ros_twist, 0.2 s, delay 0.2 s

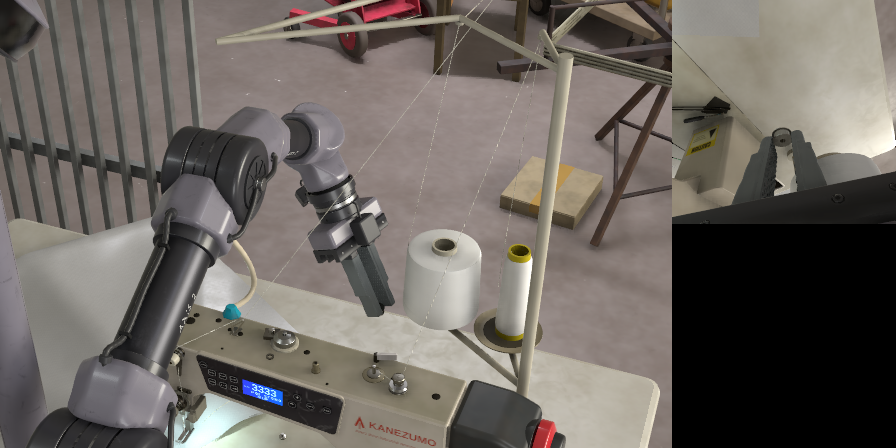R 492 345 172, 23 -40 -89, 88 48 1, 19. Camera -38 -756 1182, 32 75 -58, 92 -39 0

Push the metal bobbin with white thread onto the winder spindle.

twist: {linear: {x: -0.064, y: -0.108, z: 0.112}, angular: {x: -0.09, y: -0.03, z: -0.73}}
gripper: {position: 0.000}
